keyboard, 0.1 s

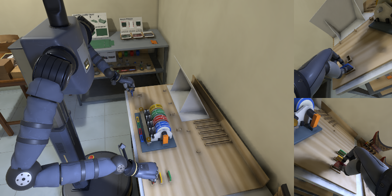R 20 833 462, 22 98 4, 96 -22 18, 0, tips 15 39 124, 16 56 125, 7 45 63, -10 42 56, -22 42 51. L -120 832 1141, 22 98 4, -96 22 -18, 0, tips 15 -38 123, 16 -55 124, 7 -45 63, -10 -42 56, -22 -42 51. Base. Camera 891, 0 62 79, 100 1 0

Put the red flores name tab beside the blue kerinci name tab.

R> r2 L> r2
